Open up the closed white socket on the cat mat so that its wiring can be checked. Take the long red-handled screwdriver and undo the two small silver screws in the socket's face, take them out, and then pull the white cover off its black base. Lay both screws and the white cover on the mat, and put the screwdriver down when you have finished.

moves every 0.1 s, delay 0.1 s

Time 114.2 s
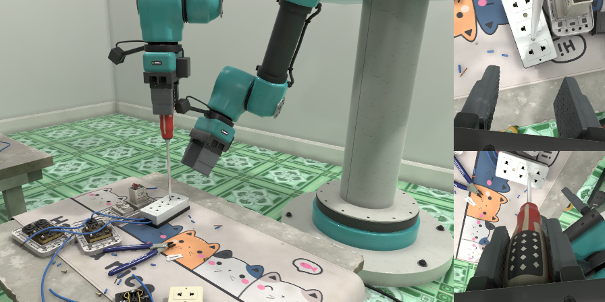C519 R470542427501600500478500598035 L484576436457584466451510587056

R500504501500447500500
R500504501500447500500
R500504501500447500500
R500504500500446500500
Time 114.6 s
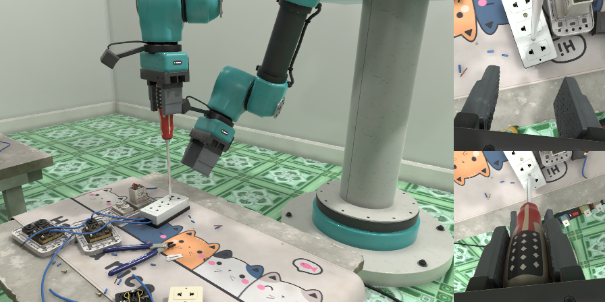C519 R470542427500600500421500562035 L484576436457584466451510587056

R500504500500446500500
R501504501500446500500
R501504501499446500500
R500504501500446500500
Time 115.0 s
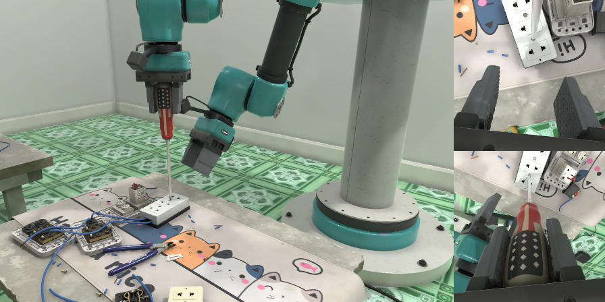C519 R470542427500600500403500477034 L484576436457584466451510587056

R500504500500446500500
R501504500500446500500
R501504501500447500500
R500504501499446500500
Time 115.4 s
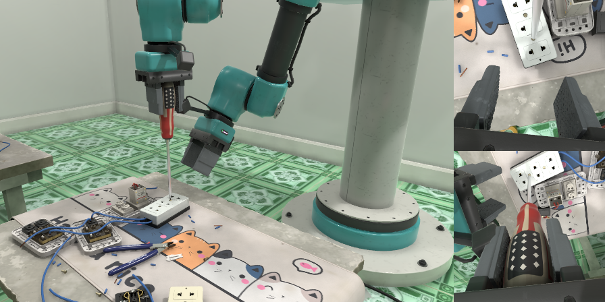C519 R470542427500600500440500420034 L484576436457584466451510587056

R500504501500446500500
R500504500500446500500
R500504500500447500500
R500504501499446500500
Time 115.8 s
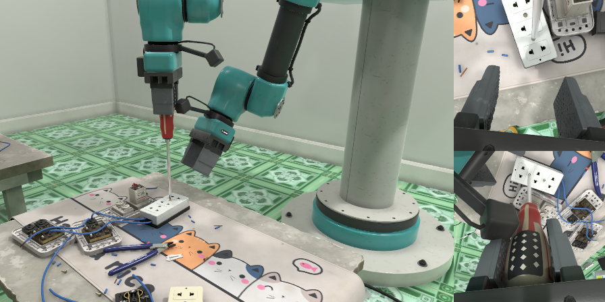C519 R470542427500600500515500401034 L484576436457584466451510587056

R501504501499446500500
R500504500500447500500
R500504500500447500500
R500504501500462500500
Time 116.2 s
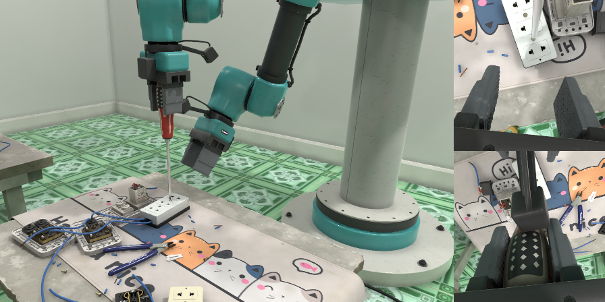C519 R470542427500600500586500450034 L484576436457584466451510587056

R501504501499484500500
R501504501500496500500
R500504500500499500500
hold
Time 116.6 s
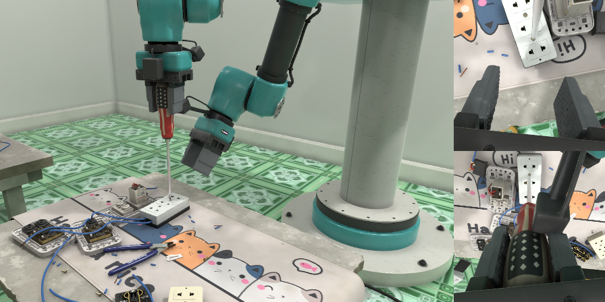C519 R470542427500600500593500462034 L484576436457584466451510587056

hold
R501501500
R500499500
R500496500
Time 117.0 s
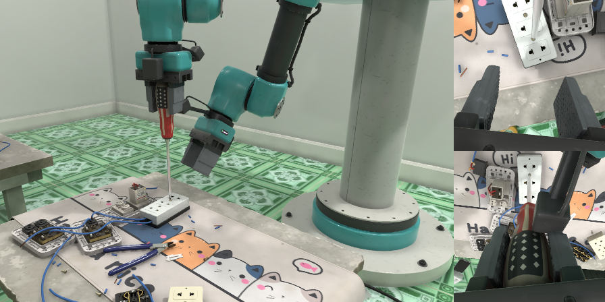C519 R470541427500600500593500463034 L484576436457584466451510587056

R499494499500501500500
R496495493500508500500
R492498487500515500500
R490499484500518500500
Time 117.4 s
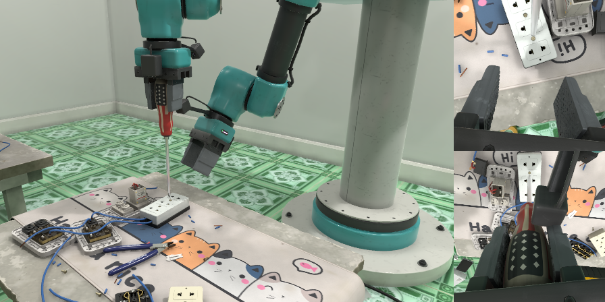C519 R469540425500600500589500455034 L484576436457584466451510587056

R490499484500521500500
R494500490500532500500
R498500497500545501500
R499499500500551501500
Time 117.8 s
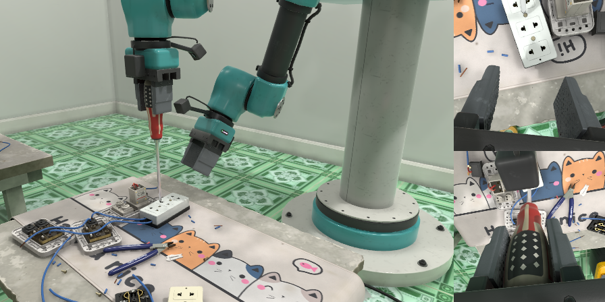C519 R466540420500600500563500423034 L484576436457584466451510587056

R499499500500552500500
R500500500500553500500
R500500500500552500500
R500499500500553500500
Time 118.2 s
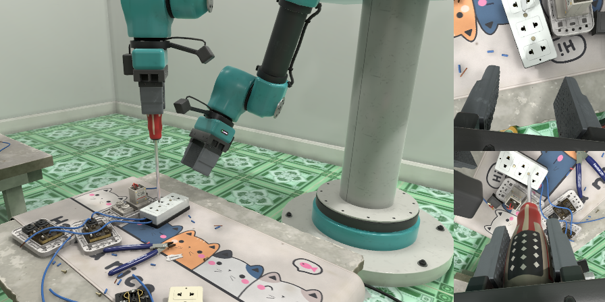C519 R466540420500600500480500402034 L484576436457584466451510587056

R500499500500552500500
R500499500500553500500
R500500500500552500500
R500500500500552500500
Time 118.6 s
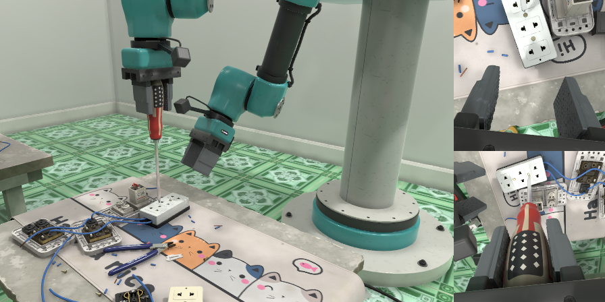C519 R466540420500600500422500437034 L484576436457584466451510587056

R500499500500553500500
R500499500500553500500
R500499500500552500500
R500500500500553500500
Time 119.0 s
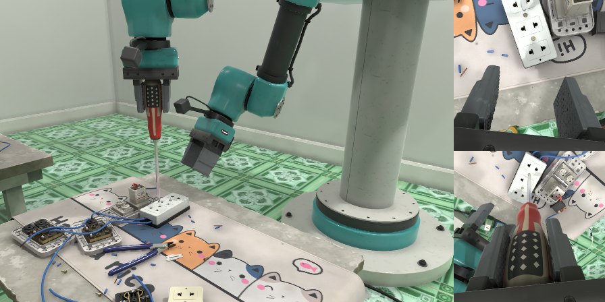C519 R466540420500600500402500520034 L484576436457584466451510587056

R500500500500553500500
R500500500500553499500
R500499500500552500500
R500499501500553500500
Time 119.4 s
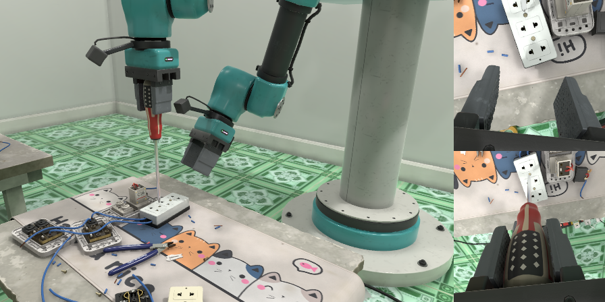C519 R466540420500600500438500579034 L484576436457584466451510587056

R500499500500552500500
R500500500500552500500
R500500500500553500500
R500499500500552500500
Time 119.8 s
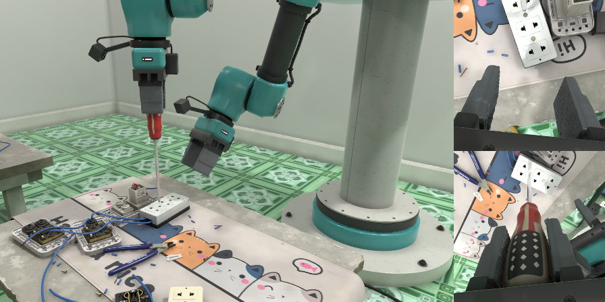C519 R466540420500600500512500599034 L484576436457584466451510587056

R500499500500552500500
R500499500500553500500
R500500500500550500500
R500501500500531500500
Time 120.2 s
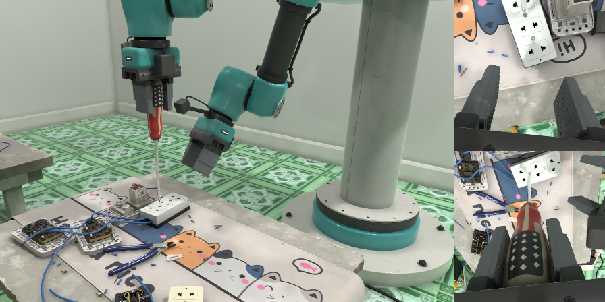C519 R466539420500600500578500562034 L484576436457584466451510587056

R500503500
hold
R500500500500500500500
hold
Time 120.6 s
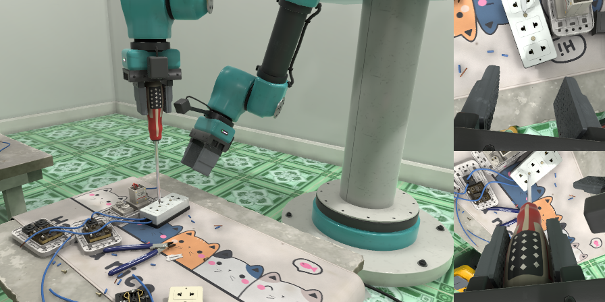C519 R466540420500600500589500547034 L484576436457584466451510587056

hold
R500502501
R500504501
R500505501
R500504500
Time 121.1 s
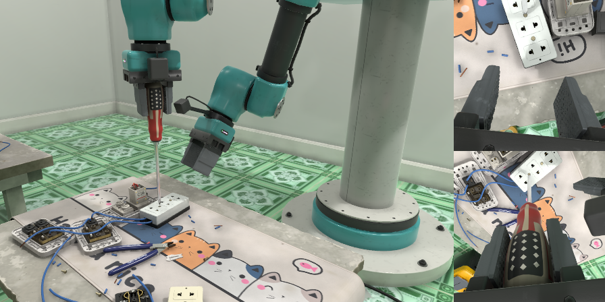C519 R466542421500600500589500547034 L484576436457584466451510587056

R500504500
R501503501
R501504501
R501506501
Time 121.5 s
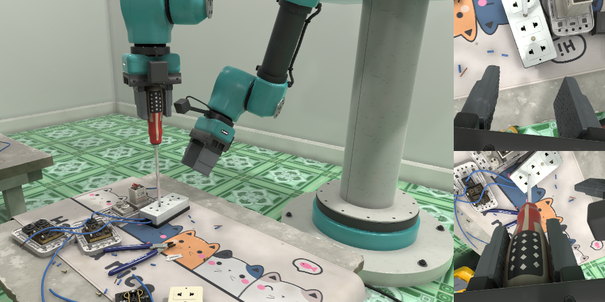C519 R466542421500600500589500547034 L484576436457584466451510587056

R501507501
R502508501
hold
hold
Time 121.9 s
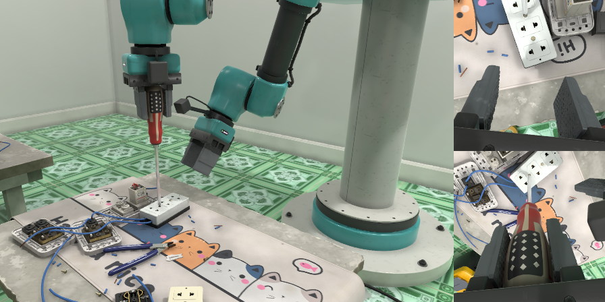C519 R466542420500600500589500547034 L484576436457584466451510587056

R501509502
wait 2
R502511502
R503514502
R503517503
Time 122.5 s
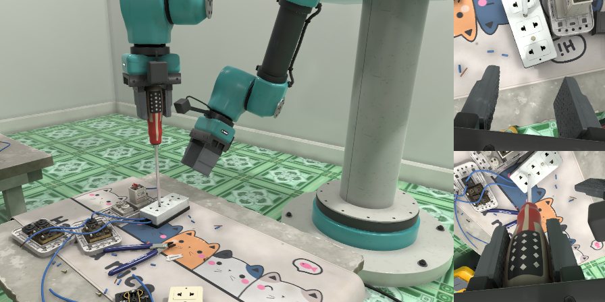C519 R466542420500600500588500547034 L484576436457584466451510587056

R504519504
R504522504
R504524505501497500500
R504525505501481500500
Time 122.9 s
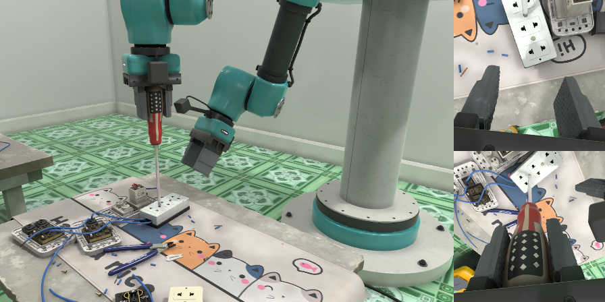C519 R465543421500600499586500551034 L484576436457584466451510587056

R505525505500462500500
R505525505500453500500
R504525505501452500500
R504525504501451500500
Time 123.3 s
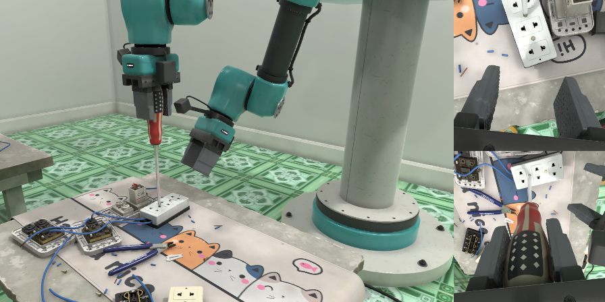C519 R465543421500600499543501590034 L484576436457584466451510587056

R505525504501451500500
R505525505501451500500
R505525505500451500500
R504525505500451500500
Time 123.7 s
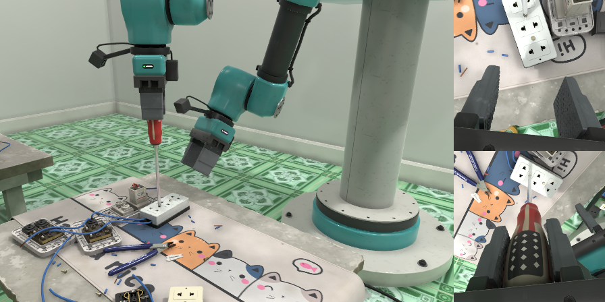C519 R465543421500600499473501596034 L484576436457584466451510587056

R505525505501451500500
R505525505501451500500
R505525505501451500500
R504525505501451500500
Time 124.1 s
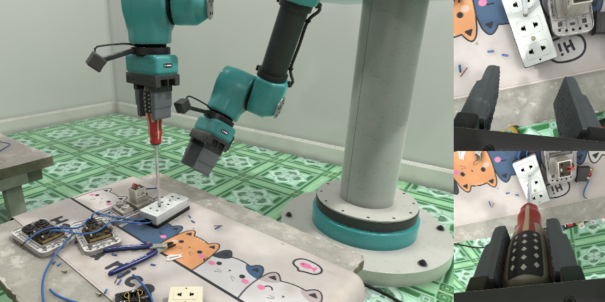C519 R465543421500600499412501547034 L484576436457584466451510587056

R505525505501451500500
R505525505502451500500
R505525504502450500500
R504525505501450500500
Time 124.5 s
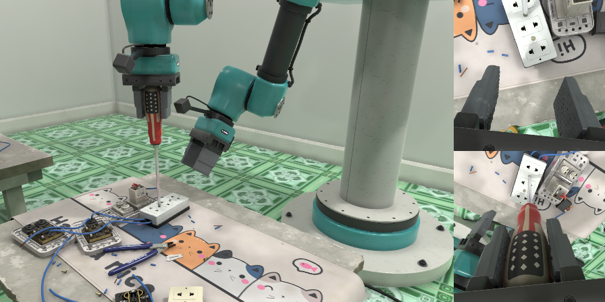C519 R466543420500600499401500486034 L484576436457584466451510587056

R504525505501450500500
R504525505501450501500
R505525505501450501500
R504525505501450501500
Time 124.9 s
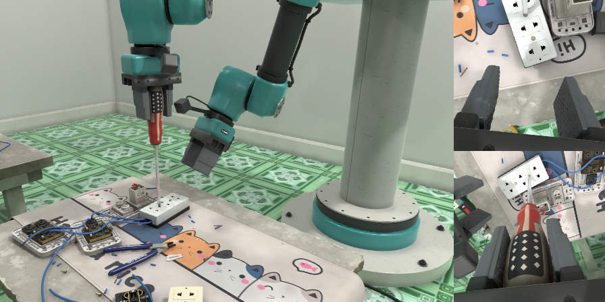C519 R466542421500600499443500418034 L484576436457584466451510587056

R504525505501450500500
R504525505501450500500
R505525505500450501500
R505525505500450500500
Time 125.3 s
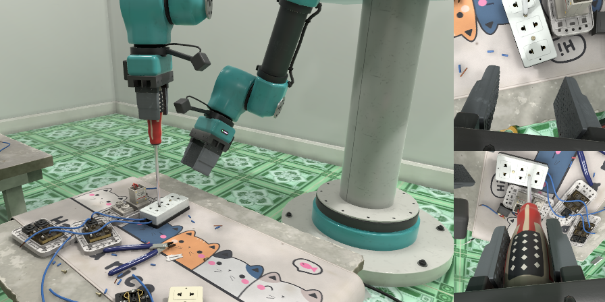C519 R466542421500600499502499400035 L484576436457584466451510587056

R504525504501450500500
R505525504501450500500
R505525505501450500500
R505525505501450500500
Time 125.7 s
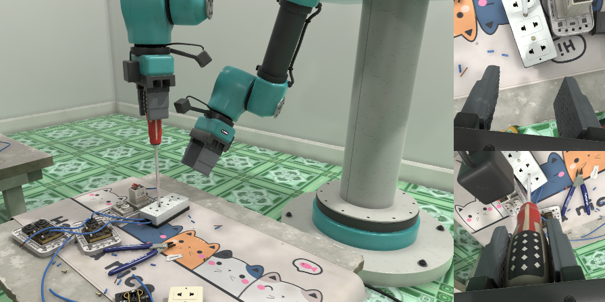C519 R465542420500600499574500432035 L484576436457584466451510587056

R505524505501453500500
R504522505501470500500
R504519504501488500500
R503515503
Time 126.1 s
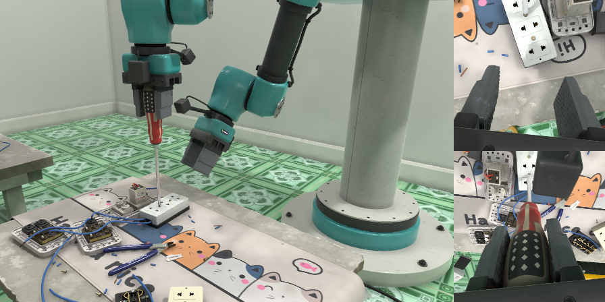C519 R466542420500600499593500462034 L484576436457584466451510587056

R502511502
R502508501
R501505501
R501504501
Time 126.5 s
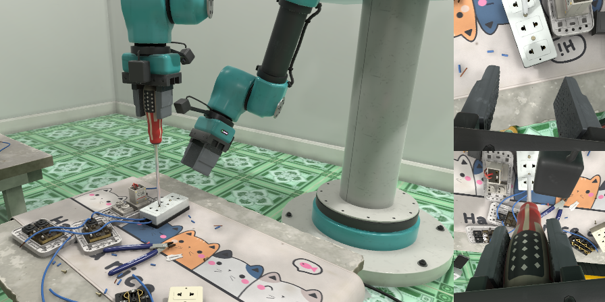C519 R466542420500600499593500463034 L484576436457584466451510587056

hold
hold
R501501501
R501499501
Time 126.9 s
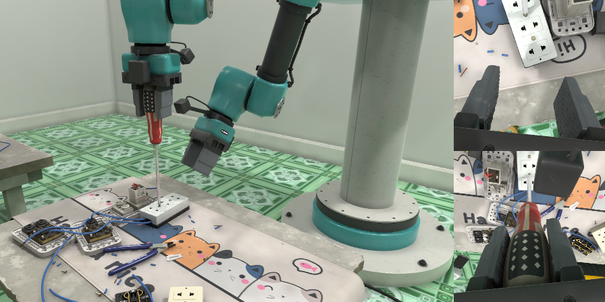C519 R466542420500600499593500463035 L484576436457584466451510587056

R501496500
R500494500500504500500
R499495500500522500500
R499498500500541500500
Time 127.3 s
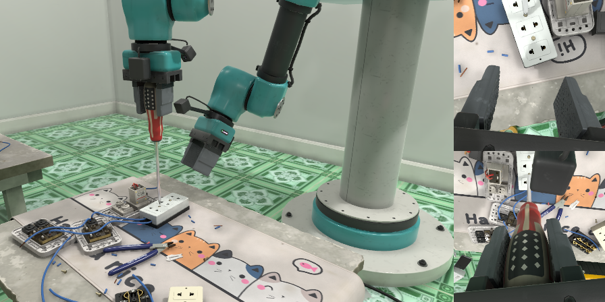C519 R466541421500600500582500443034 L484576436457584466451510587056

R500500499500551500500
R500500500500553500500
R500499500500553500500
R500499500500552500500
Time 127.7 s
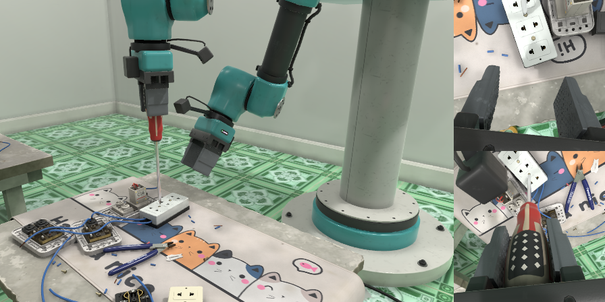C519 R466541420500600500527500404034 L484576436457584466451510587056

R500500500500552500500
R500500500500552500500
R500499500500553500500
R500499500500553500500
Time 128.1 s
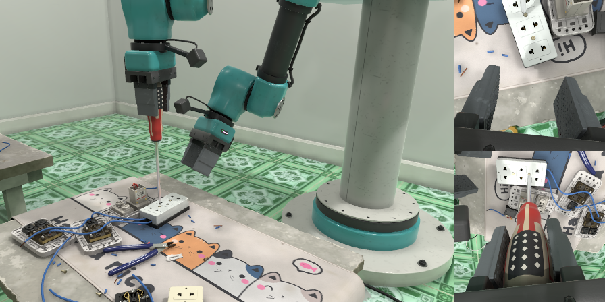C519 R466541420500600500451500413034 L484576436457584466451510587056

R500500500501553500500
R500500500501553500500
R500499500500553500500
R500499501500553500500
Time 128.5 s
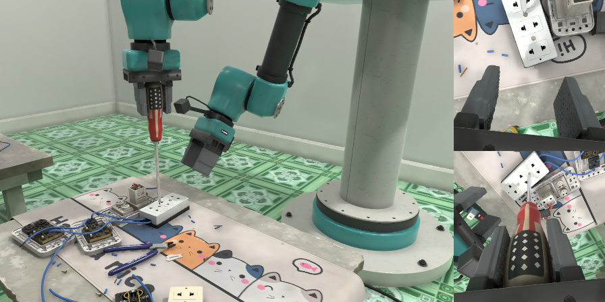C519 R466540420500600500401500484034 L484576436457584466451510587056

R500500501500553500500
R500500500500553500500
R500500500500553500500
R500499500500553500500
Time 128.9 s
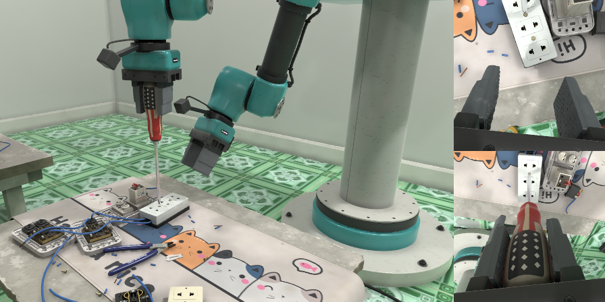C519 R466541421500600500419500559034 L484576436457584466451510587056

R500500500500553500500
R500500500500553500500
R500500500500553500500
R500499500500552500500
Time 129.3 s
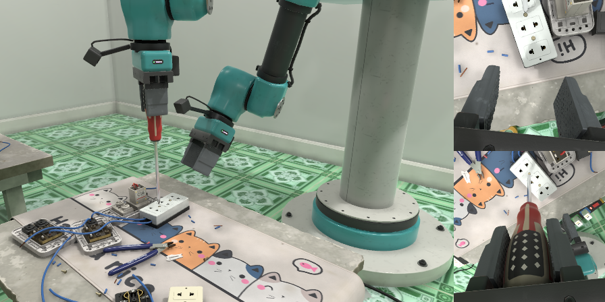C519 R466541421500600500476500597034 L484576436457584466451510587056

R500499500500553500500
R500499500500553500500
R500500500500553500500
R500500500500553500500
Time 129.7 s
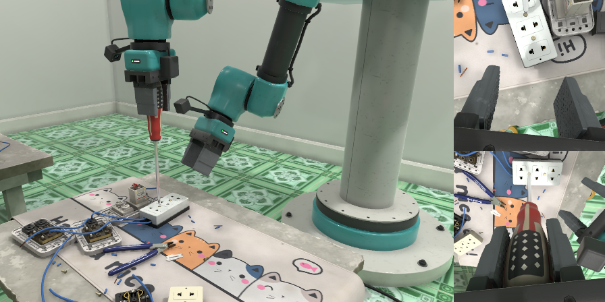C519 R466541421500600500561500580034 L484576436457584466451510587056

R500500500501552500500
R500499500501537500500
R501499500500516500500
hold
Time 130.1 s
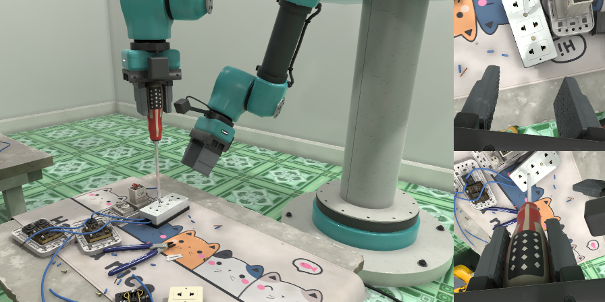C519 R466540421500600500589500546034 L484576436457584466451510587056

R500500500
hold
R499501500
R499503499
R500504499
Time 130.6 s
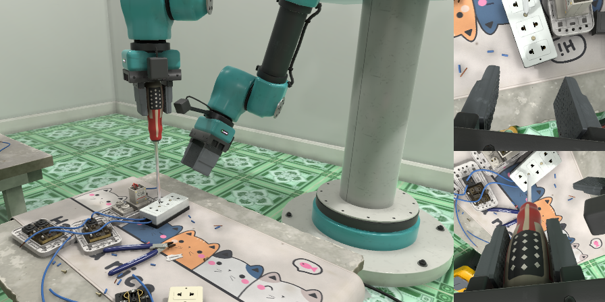C519 R466541420500600500589500546034 L484576436457584466451510587056

R500503499
R500503500
R501504501
R501504501500485500500
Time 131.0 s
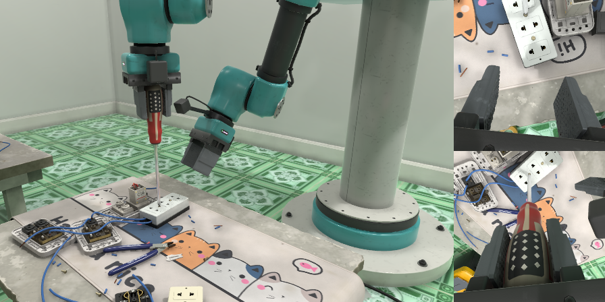C519 R466542420500600500589500546034 L484576436457584466451510587056

R501504501500463500500
R501504501500450500500
R501504501500447500500
R500504501500447500500
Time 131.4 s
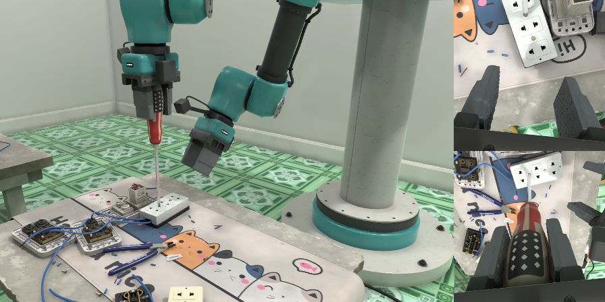C519 R466542420500600500543500590034 L484576436457584466451510587056

R500504501500446500500
R500504500500447500500
R501504500500446501500
R501504500499446501500
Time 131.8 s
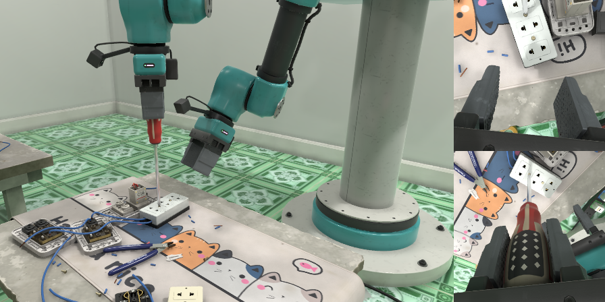C519 R466542420500600500456500590034 L484576436457584466451510587056

R500504501499446500500
R500504500500446500500
R500504500500446500500
R501504500499446500500
